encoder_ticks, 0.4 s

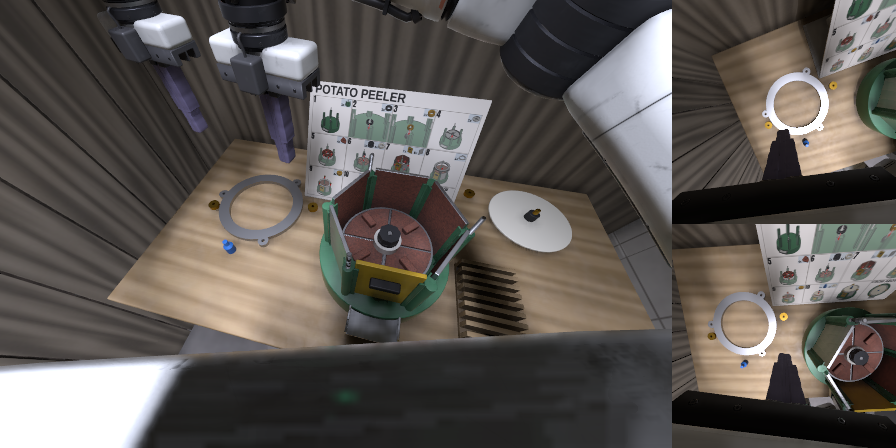R joints 105 -4 -88 63 -77 98 -84, 476 68 261, 0 0 -100, -47 -88 0, 0. L joints 104 32 -90 62 97 -102 3, 578 253 262, 0 0 -100, -47 -88 0, 0. Torso joints 327. Base. Head -3 56. Camera 141 -4 524, 56 -3 -83, -5 -100 0
3246,2002,1050,2761,1172,3163,1093,0,3229,2409,1020,2750,3157,890,2077,0,327,0,0,2048,2014,2685

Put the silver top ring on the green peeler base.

3185,1949,1001,2688,1139,3102,1105,48,3171,2381,980,2661,3141,972,1962,45,326,0,0,2048,2015,2685
